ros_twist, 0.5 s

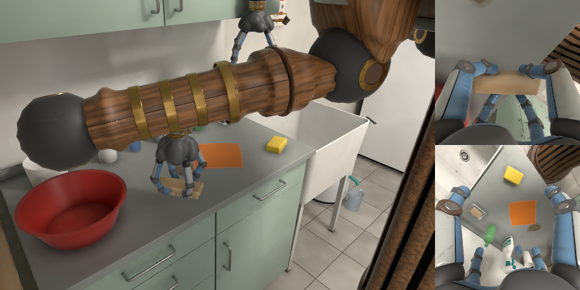R 659 -158 373, 0 0 -100, 0 100 0, 195, tips 0 -110 179, 109 0 179, 0 109 179, -109 0 179. L 504 315 85, 0 0 -100, -17 -99 0, 73, tips 0 47 178, 44 4 177, -4 -45 177, -46 -4 177. Camera -154 727 664, 66 -57 -49, -65 -76 1

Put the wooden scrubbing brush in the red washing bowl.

right_twist: {linear: {x: 0.000, y: 0.000, z: 0.000}, angular: {x: 0.00, y: 0.00, z: 0.00}}
right_gripper: {position: 0.195}
right_thumb: {thumb_x: 0.000, thumb_y: 0.000, thumb_z: 0.000}
right_index: {index_x: 0.000, index_y: 0.000, index_z: 0.000}
right_middle: {middle_x: 0.000, middle_y: 0.000, middle_z: 0.000}
right_ring: {ring_x: 0.000, ring_y: 0.000, ring_z: 0.000}
left_twist: {linear: {x: 0.053, y: 0.115, z: 0.163}, angular: {x: 0.00, y: 0.00, z: 0.00}}
left_gripper: {position: 0.063}
left_thumb: {thumb_x: 0.000, thumb_y: -0.009, thumb_z: -0.004}
left_index: {index_x: -0.013, index_y: 0.003, index_z: -0.005}
left_middle: {middle_x: -0.005, middle_y: 0.014, middle_z: -0.005}
left_ring: {ring_x: 0.015, ring_y: -0.003, ring_z: -0.004}
